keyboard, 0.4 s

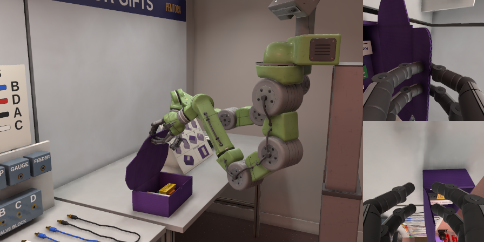R -62 453 1649, -18 87 -45, 92 -2 -39, 24, tips 18 -20 147, 18 20 147, -18 20 146, -18 -20 147. L -113 345 1393, -75 58 32, -53 -82 23, 0, tips 18 7 146, 18 -7 146, -18 -7 145, -18 7 146. Base. Camera 635, 0 20 98, 100 0 0

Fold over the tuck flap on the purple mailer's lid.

L> d12 f40 s6 i9 q1 j21 index 0 -1 1 middle 0 -1 1
